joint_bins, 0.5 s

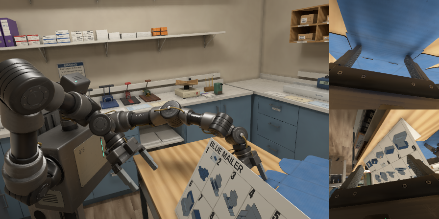R joints 155 17 -107 141 -73 10 -139, 431 -172 196, 65 -14 -75, 21 98 0, 110. L joints 105 -1 -129 36 -44 33 114, 799 96 18, 40 -25 -88, 53 85 0, 110. Torso joints 605. Base. Camera 677 -742 594, -26 92 -29, 96 25 -8

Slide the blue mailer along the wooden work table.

128 128 128 128 128 128 128 255 136 159 143 172 127 108 117 255 128 128 128 128
